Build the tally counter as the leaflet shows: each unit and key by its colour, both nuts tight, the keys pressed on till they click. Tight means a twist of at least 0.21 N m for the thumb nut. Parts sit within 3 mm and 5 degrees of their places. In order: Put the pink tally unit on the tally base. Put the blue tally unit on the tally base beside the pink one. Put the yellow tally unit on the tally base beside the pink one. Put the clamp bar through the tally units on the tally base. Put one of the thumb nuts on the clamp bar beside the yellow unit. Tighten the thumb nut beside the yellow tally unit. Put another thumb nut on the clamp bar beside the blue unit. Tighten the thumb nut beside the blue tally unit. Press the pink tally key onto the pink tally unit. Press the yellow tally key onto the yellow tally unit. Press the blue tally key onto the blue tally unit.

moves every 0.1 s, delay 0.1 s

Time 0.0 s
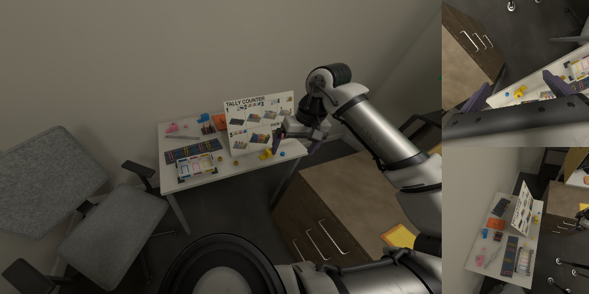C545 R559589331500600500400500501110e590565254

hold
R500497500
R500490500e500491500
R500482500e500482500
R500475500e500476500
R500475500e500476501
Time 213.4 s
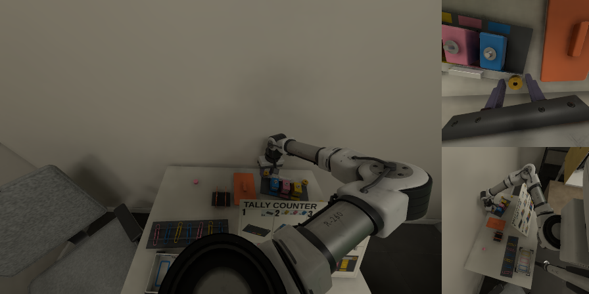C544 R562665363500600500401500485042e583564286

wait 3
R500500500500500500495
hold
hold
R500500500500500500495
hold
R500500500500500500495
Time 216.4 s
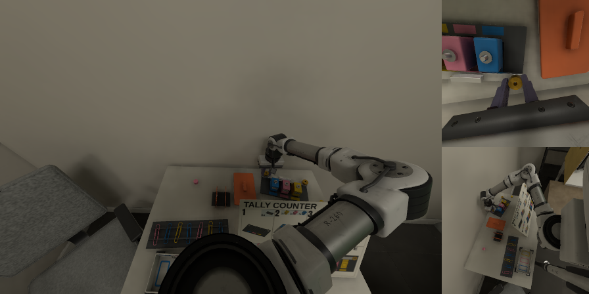C544 R562665363500600500400500500027e583563287

R500500500500512500500
R500500500500511500500
R500500500500511500500
R500500500500511500500
R500500500500511500500
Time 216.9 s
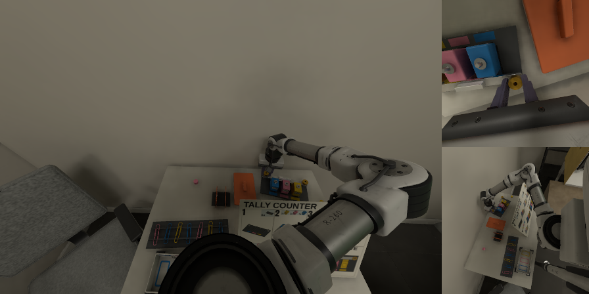C544 R562665363500600500402500520027e583563287

R500500500500511500500
R500500500500512500500
R500500500500512500500
R500500500500511500500
R500500500500511500500
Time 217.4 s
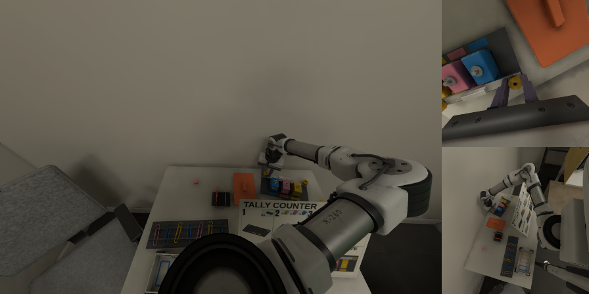C544 R562665363500600500408500540027e582562287

R500500500500511500500
R500500500500511500500
R500500500500511500500
R500500500500511500500
R500500500500511500500
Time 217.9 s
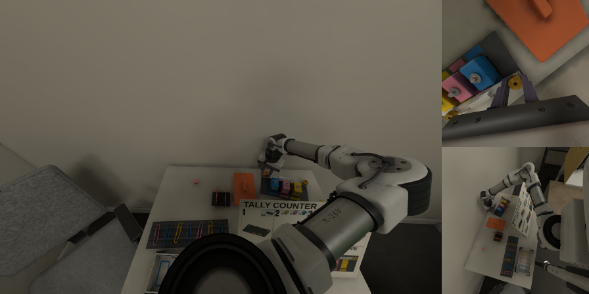C544 R562665363500600500418500557027e582561287

R500500500500511500500
R500500500500512500500
R500500500500510500500
hold
hold
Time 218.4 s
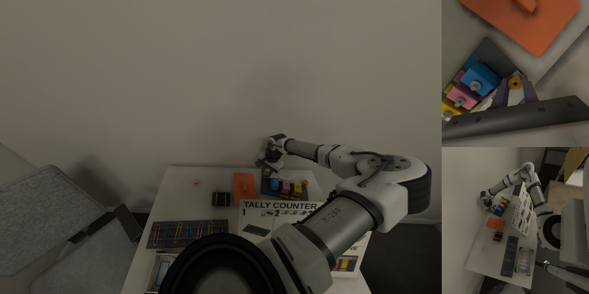C544 R562665363500600500431500572027e582561288

R500500500500502500500
R500500500500514500500
R500500500500529500500
R500500500500538500500
R500500500500540500500
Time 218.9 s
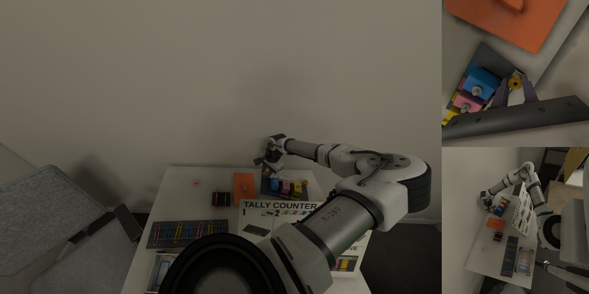C544 R562665363500600500448500585027e581560288

R500500500500540500500
R500500500500541500500
R500500500500541500500
R500500500500535500500
R500500500500519500500
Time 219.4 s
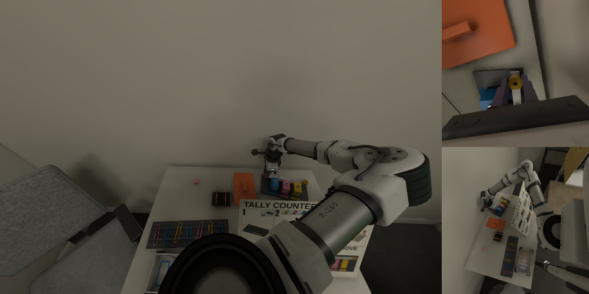C544 R562665363500600500518500598027e580557290

R500500500500506500500
hold
hold
R500500500500500500515e508516493
hold
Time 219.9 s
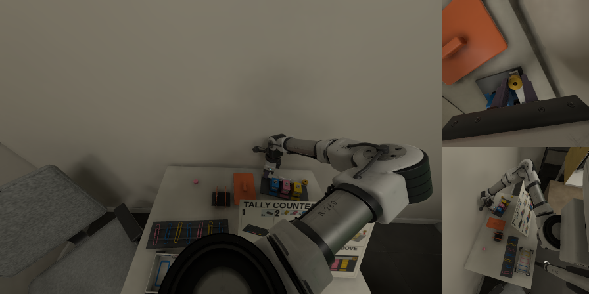C544 R562665363500600500534500594027e579556290

hold
hold
hold
hold
hold
R500500500500477500500
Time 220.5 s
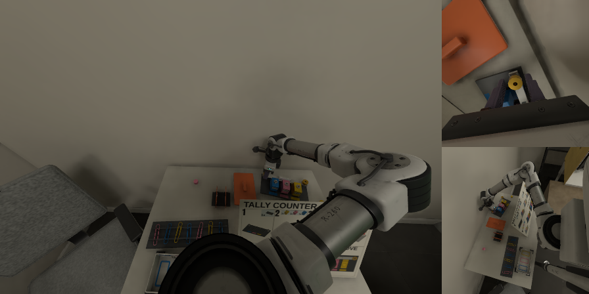C545 R561666362500600500535500594042e580561287

R500500500500454500500
R500500500500444500500
R500500500500443500500
R500500500500443500500
R500500499500443500500
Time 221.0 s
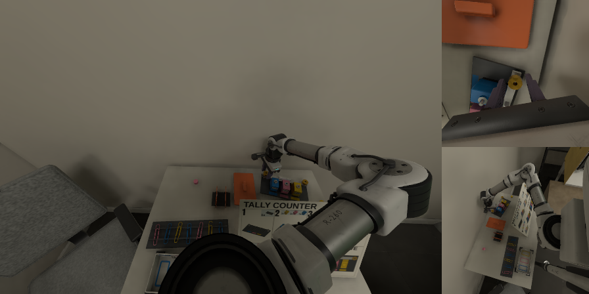C545 R560666362500600500464500593042e581564285

R500500500500443500500
R500500500500443500500
R500500500500443500500
R500500500500446500500
R500500500500465500500
